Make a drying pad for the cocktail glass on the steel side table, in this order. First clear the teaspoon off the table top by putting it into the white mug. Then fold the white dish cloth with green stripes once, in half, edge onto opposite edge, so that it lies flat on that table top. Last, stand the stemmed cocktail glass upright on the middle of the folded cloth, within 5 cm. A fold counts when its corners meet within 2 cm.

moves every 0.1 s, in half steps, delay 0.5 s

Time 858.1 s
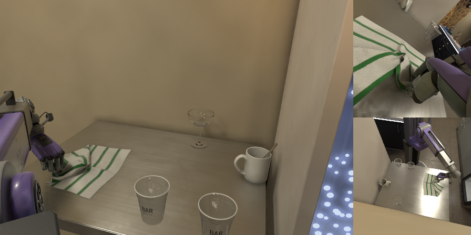C523 R400628439499600500586501449000t516534620i516561622m507533579r492530572l483531563e385574427

Rm500501504l500501504
Rm500501503r500500502l500501504
Rm500501503
Ri499503500r500500501
Rl500500502
hold
Rm500501501
Rt501506499i501495500
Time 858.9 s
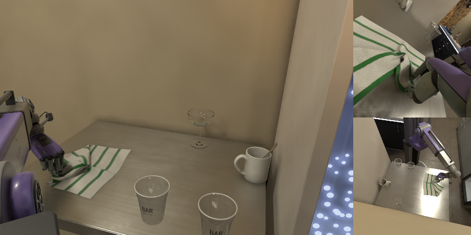C523 R400628439499600500586501449003t515531621i516564622m507535583r492531575l483532567e385574427

Rt502518494i503482496m500499497r500499497l501500498
Rt503529487i505471489m500498496r500499496l501499496
Rt504530485i506468486m500498496r500499496l502499496
Rt504529486i506470485m500498496r500499496l502500496
Rm500499496r500499496l501500496
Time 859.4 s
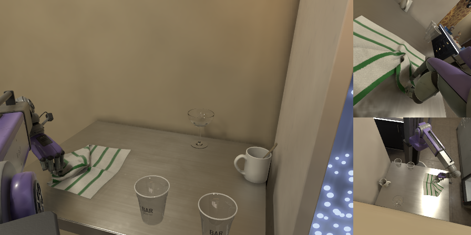C523 R400628439499600500586501449003t515531621i515564622m507535585r491531576l482532568e385574427

Rt504530484i507469483m500499496r500499496l501500496
Rm500499496r500499496l500500497
Ri507467483m500499496r500499496l500500497
Rm500499496r500499496
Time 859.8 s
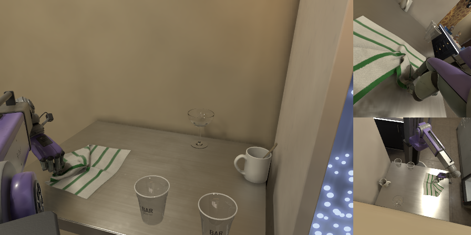C523 R400628438499600500586501449000t516541619i517555621m507534581r492530573l483531564e385574427

R502498499m500499496r500500496l500500498
R504492499m500499496
R506482498m501499496
R506472498m501500496r500501498
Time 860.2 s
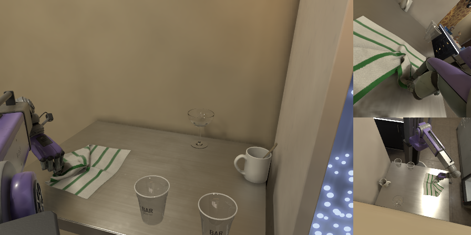C523 R400628439499600500586501449000t516544619i516557621m506533577r492528568l483531558e385574427

R506464498501500502500t504528484r500501498
R508462497502500503500m500500498
R506474498
hold
hold
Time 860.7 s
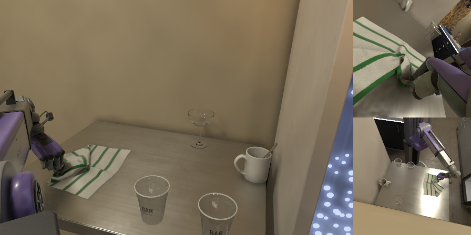C523 R401627438499600500586501449000t516544619i516557621m507532572r492528565l483531557e385572426

hold
R502498499
hold
hold
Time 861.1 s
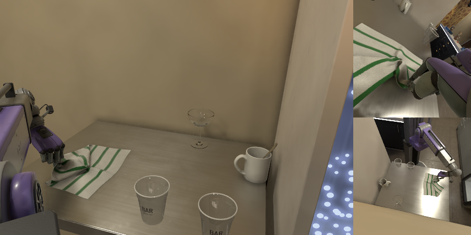C523 R402621438497600501586503449000t516544619i516558621m507533570r492529564l483531556e387567426

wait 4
R508486497504506505500
R512472493509514511500
R520460487512522516500
R525456481515526519500
R533462467515526519500
R539474455513524517500
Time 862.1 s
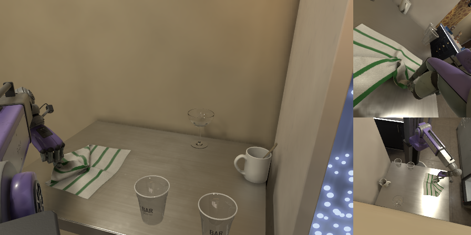C523 R402620438497600502586504449000t516544619i516558621m507533570r492529564l483531556e387567425

R544492446510518513500
R547506446506512508500
R547516446
R547522449
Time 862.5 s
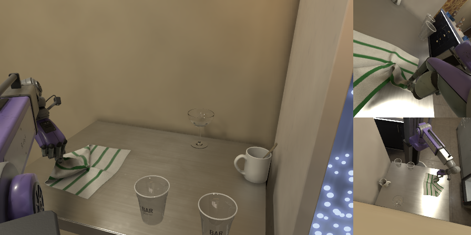C523 R405613435486598512576518437000t516544619i516558621m507533570r492529564l483531556e397558420

R543522454
R536520462
R523512477
R511504489
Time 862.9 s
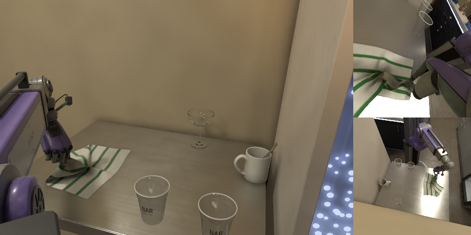C523 R414613426481597518568526432000t516544619i516558621m507533570r492529564l483531556e408557409

hold
hold
hold
hold
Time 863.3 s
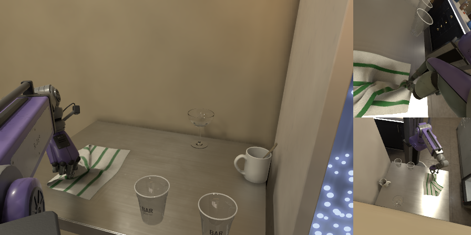C523 R420617418481597518568526432000t516544619i516558621m507533570r492529564l483531556e414560401

hold
hold
hold
hold
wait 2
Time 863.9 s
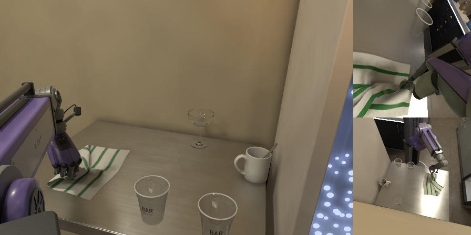C523 R421617418482597518568526432000t516544619i516558621m507533570r492529564l483531556e414560401

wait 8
R508510497
R515522493500502500500
R521532489
R521534489
R521532489
R518528491
R514516495
R506506498
hold
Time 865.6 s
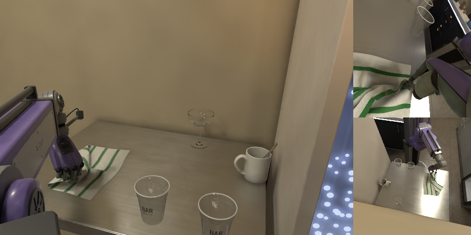C523 R423621417482597518568526431000t516544619i516558621m507533570r492529564l483531556e416564400

hold
hold
R502488499499500498500
R504476499498500497500
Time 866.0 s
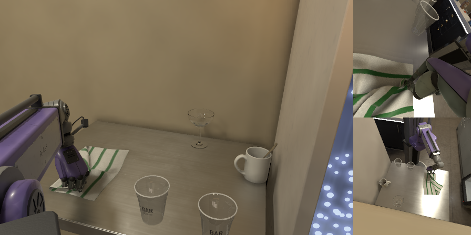C523 R426626415482597518568526431000t516544619i516558621m507533570r492529564l483531556e418567399

R508470497496500495500
R510474497495500494500
R510490497495500494500
R510510497495500496500
R508524497496500498500
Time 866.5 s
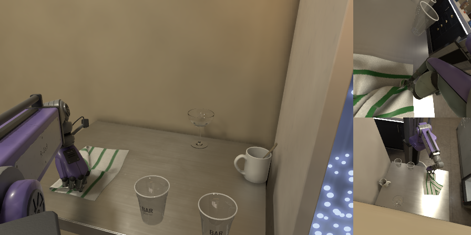C523 R426624415483597518568525431000t516544619i516558621m507533570r492529564l483531556e418566399

R506528498498500497500
hold
R502508499
hold
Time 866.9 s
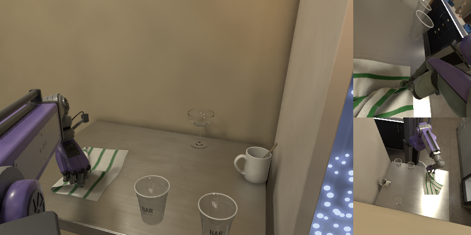C523 R428622415486598514569520430000t516544619i516558621m507533570r492529564l483531556e418565400

hold
Rt504525486i506469485m500500501r499500500l500500502
Rt501509495i502484494m500501508r500500504l501499505
Rt500490501i500503500m499503511r499501510l500500509
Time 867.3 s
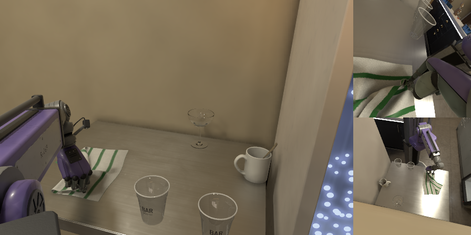C523 R429626414488598513569518430000t516544619i516558621m507533570r492529564l483531556e418568400

Rt499483503i499510502m499503514r500501508l499502512
Rt499482503i499512502l499502509
Rt499488502i499509501m500502506r500501503
Rt500496500m500501503r500501503
Rt500501500i499500500l501501502
Rt500501500r499501502
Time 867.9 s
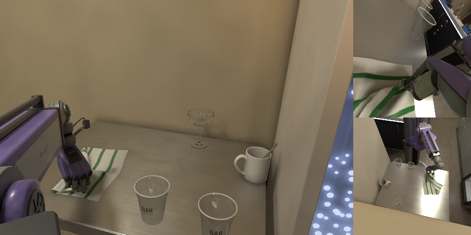C523 R429626414488598513569518430000t516537620i516560622m506535580r492530573l482531564e418568400

Rt500501500i500499500
hold
hold
hold
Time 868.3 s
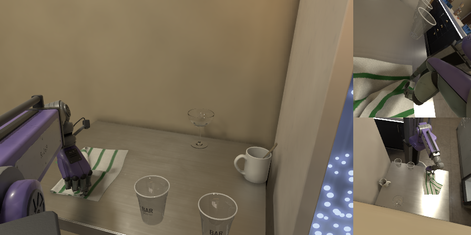C523 R429626414488598513569518430011t515526622i515569623m506536587r492531577l482532570e418568400

hold
R503502498492506493500
R508504494486510488500
R520504490486512488500
R531502484488508491500
R539500478494506495500
R540500477495504496500
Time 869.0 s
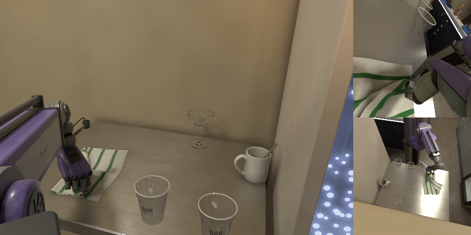C523 R429626414488598513569518430010t515527622i515567623m506536587r491532578l482532570e418568401

R540498477495504496500
R537498479495502496500
R535492483
R531484488498500497500
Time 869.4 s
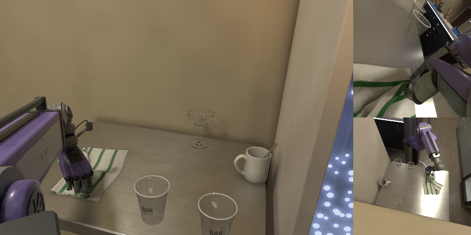C523 R433627412495600505565507425010t515527622i515567623m506536587r491532578l482532570e420571403

R522472499500498500500
R510466507501496502500
R503474508503496500500
hold
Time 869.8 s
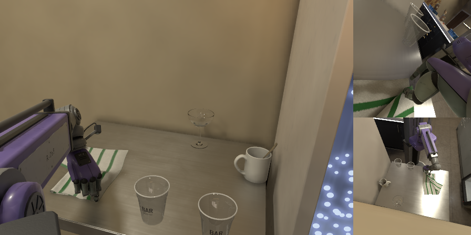C523 R440626408497600503564504423010t515527622i515567623m506536587r491532578l482532570e425571401

hold
hold
hold
hold
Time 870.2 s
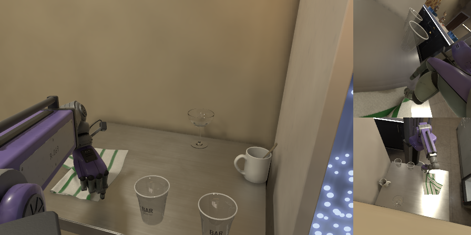C523 R444621408497600503565504424010t515527622i515567623m506536587r491532578l482532570e427566400

R500500500
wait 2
R489490516501490502500t500496500i500505500
R478480534501480502500t500494500i500507500
R462482552501468502500
R451490561500462500500i500503500
R442498565500458500500
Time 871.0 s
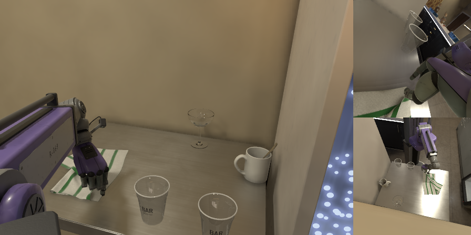C523 R444621408497600503565504424010t515527622i515567623m506536587r491532578l482532570e427567400

R440498566502456499500
R440498566502456499500
R440498566502456499500
R440498566500456500500
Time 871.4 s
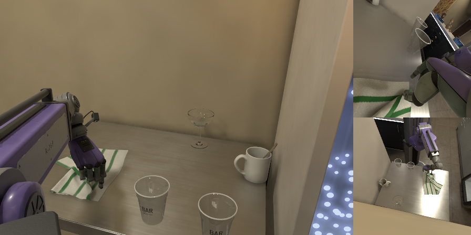C523 R438618416496600503578505437018t515521622i515574623m506536587r491532578l482532570e420564405

R440498566500456500500
R440498566501456502500
R440498566503456500500
R440498566503456500500
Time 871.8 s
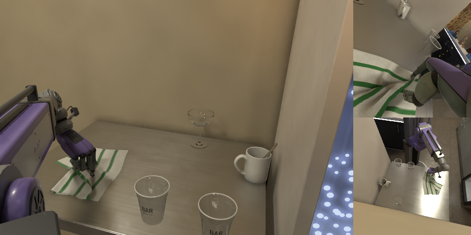C523 R426618429497600501592504461019t515521622i515574623m506536587r491532578l482532570e407565411

R443498567502456499500
R443498564500458500500
R448498560500462500500
R455498550501468502500
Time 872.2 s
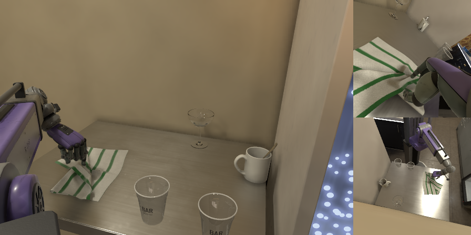C523 R414618442496600500599503489019t515521622i515574623m506536587r491532578l482532570e397565417

R466498538503474500500
R481498522503484500500
hold
hold
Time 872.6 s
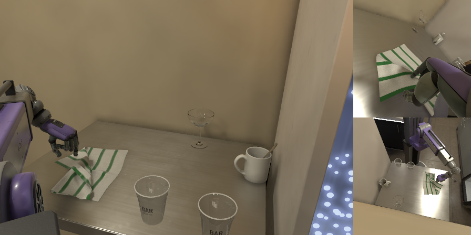C523 R404618454498600498599503516019t515521622i515574623m506536587r491532578l482532570e388565423

hold
hold
hold
hold
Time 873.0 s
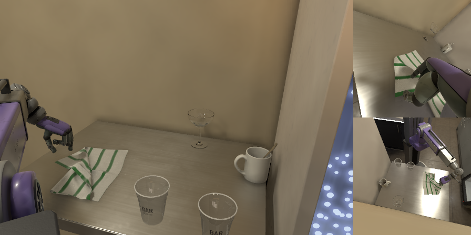C523 R399618459498600499596502528019t515521622i515574623m506536587r491532578l482532570e384565425

R504496499
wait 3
R514500482500510500500
R529498465500520503500
R544498446500528503500
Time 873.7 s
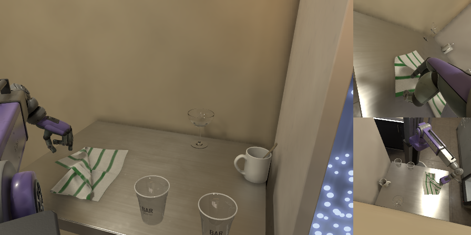C523 R399618459498600499596502528019t515521622i515574623m506536587r491532578l482532570e385565425

R554498439500534503500
R556498432500538503500
R558498431500540503500
R559498429500540503500
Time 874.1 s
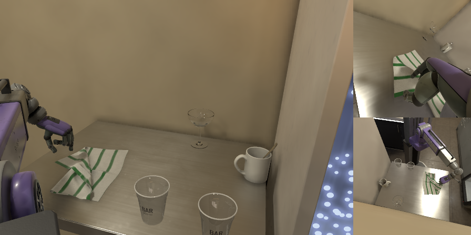C523 R401618456497600499597503523019t515521622i515574623m506536587r491532578l482532570e386565424

R559498429500540503500
R558498431498538501500
R558498431498540501500
R559498429498540501500
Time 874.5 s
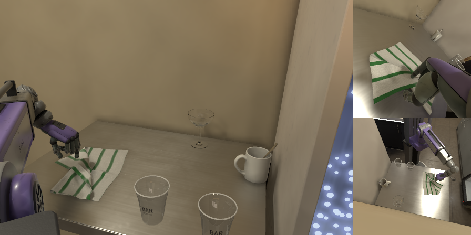C523 R411617444495600501600505500019t515521622i515574623m506536587r491532578l482532570e395564417

R559498429500540503500
R556498435500536503500
R551498441500534503500
R542498450498528501500
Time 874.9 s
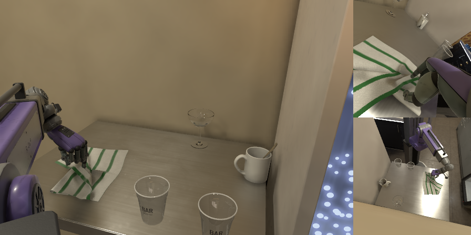C523 R422617431494600503597507475019t515521622i515574623m506536587r491532578l482532570e404563410

R532498460498522501500
R520500477498514501500
hold
hold
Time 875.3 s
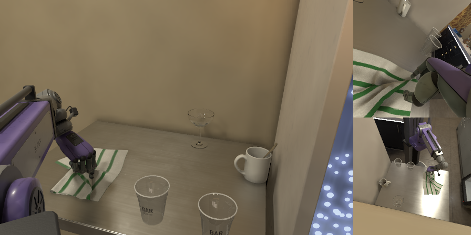C523 R432617419493600505587509452019t515521622i515574623m506536587r491532578l482532570e415563402

R500498500
hold
R498502497498496497500t500496500i500504500
R491510492498492494500t500494500i500506500
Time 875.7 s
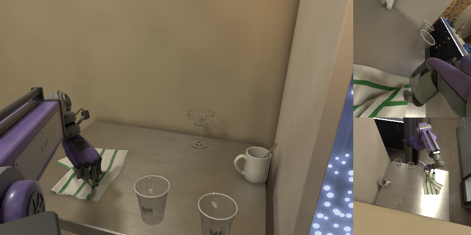C523 R436617414492600505582510443019t515521622i515574623m506536587r491532578l482532570e420563400

R486518488495490491500
R484522489495490491500
R487526493495492494500
R492528496
R496530498499498498500
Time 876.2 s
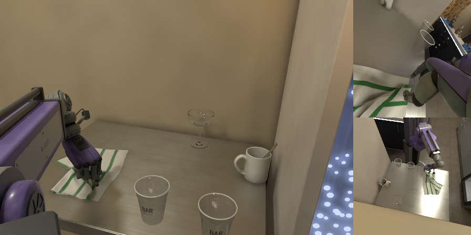C523 R436617414493600504583508444021t515519622i515576623m506536587r491532578l482532570e418563399

R499528498
R500524500
hold
hold
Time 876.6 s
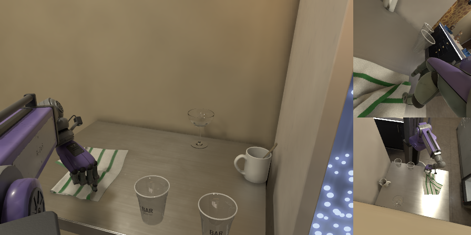C523 R433622412498600501586502449027t515515622i515580623m506536587r491532578l482532570e414568398

hold
Rt500502500i499497500
R500500500t500505500i499494500
Ri500494500
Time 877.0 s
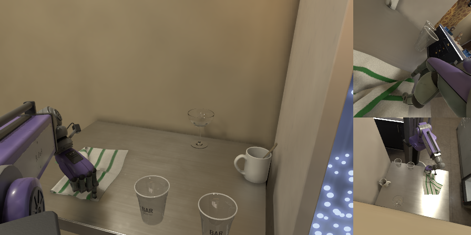C523 R433627412499600501586501449027t515515622i515580623m506536587r491532578l482532570e414572398

Rt500503500i500495500
R502500499i500496500
Ri500496500
Rt500503500i500496500
Rt500504500i500496500
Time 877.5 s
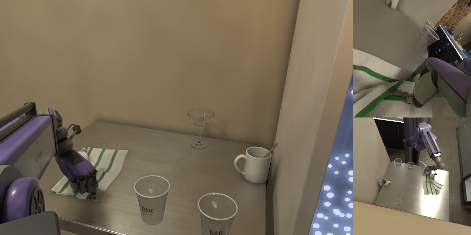C523 R433627412499600501586502449021t515519622i515575623m506536587r491532578l482532570e413572398

Rt500505500i500496500
Rt500505500i500495500
Rt500504500i501495499
Rt500504500i501495499
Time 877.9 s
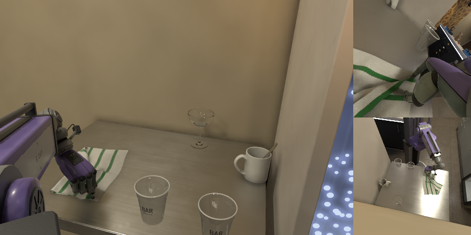C523 R433628412499600501586502449017t515520622i515570623m506536587r491532578l482532570e414572398

Rt500504500
Rt500505500i500502501
Rt500505500
Rt500505500
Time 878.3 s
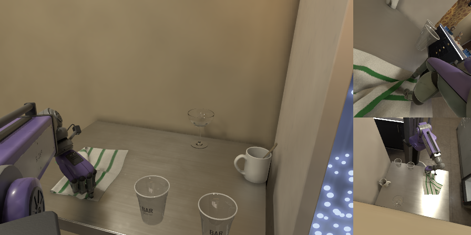C523 R433628412499600501586502449009t515526622i515564623m506536587r491532578l482532570e414572398

Rt500505500i500498500
Rt500505500i500496499
Rt500504500i500495499
Rt499504500
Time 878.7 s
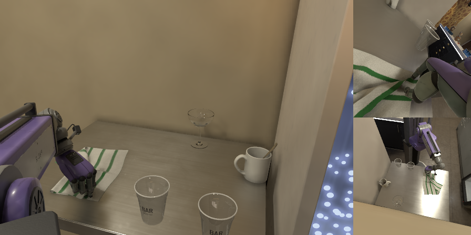C523 R433628412499600501586502449004t515531622i516564623m506536587r491532578l482532570e414572398

Rt500504500i500503501
Rt500504500
Rt500505500i500502501
Rt500505499i500497499
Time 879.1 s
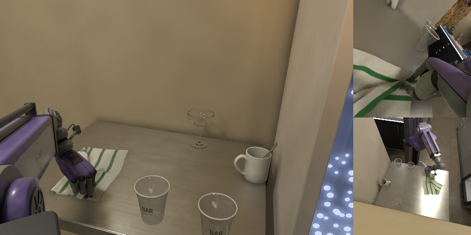C523 R433628412499600501586502449000t515537622i516561622m506536587r491532578l482532570e414572398

Rt499506499i500495499
Rt499506499i500497499
Ri500503501
Rt499506499
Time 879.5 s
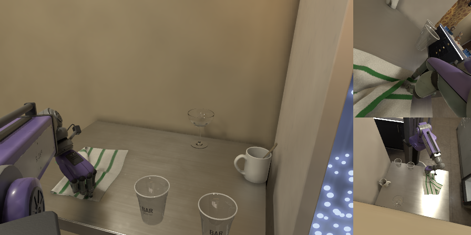C523 R433628412499600501586502449000t515540623i516563622m506537587r491532578l482532570e414572398

Rt499507499
Ri500499500
Ri500496499
Rt499496497i500495499
R500500500
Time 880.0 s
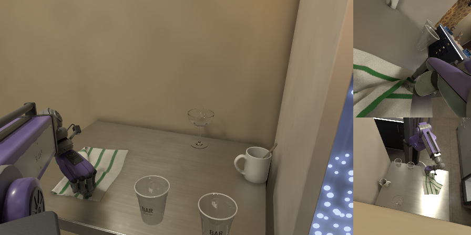C523 R433627412499600501586502449000t515541623i516561622m506538588r491532578l482532570e414572398

R500498500t499495497
Rt500501499i500502501
R502498499t501510498i501495499m500499498r500499498l501500499
Rt502519493i502485495m500498496r501499496l501499496
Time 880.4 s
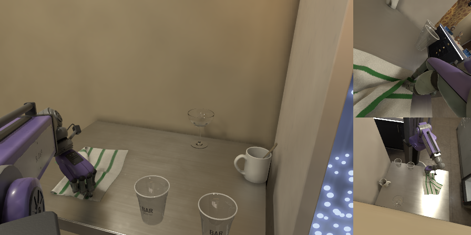C523 R433627412499600501586502449000t516541624i516560622m506538588r491532578l482532570e414572398

Rt500498501i500499500m500500499r501500500l500500501
Rt500505498i501493498m500499499r500500499l500500501
Rt501514494i503484494m500498496r500499497l501500499
Rt503526486i505473487l502499496
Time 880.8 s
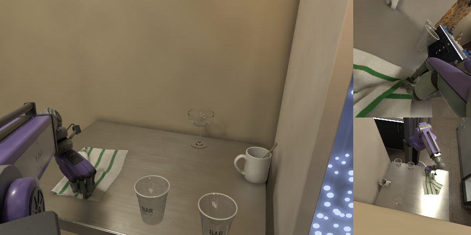C523 R433627412499600501586502449000t515538621i516559622m506536587r491532578l482532570e413572398

Rt504532482i506468483m500498496r500499496
Rm501498496r500499496l502500496
Ri506469482m501498496r500499496l501500496
Rt505533481i506468482m501498496r500499496
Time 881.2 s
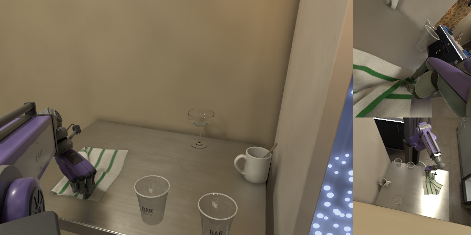C523 R433627412499600501586502449000t516541621i517555621m506536586r492531577l482532569e414572398

Rm500498496r500499496l501499496
Rt505534480m500499496r500499496l501500496
Rt506536479i507468481m500499496r500499496
Rt506536479m500499496r500500496l500500498
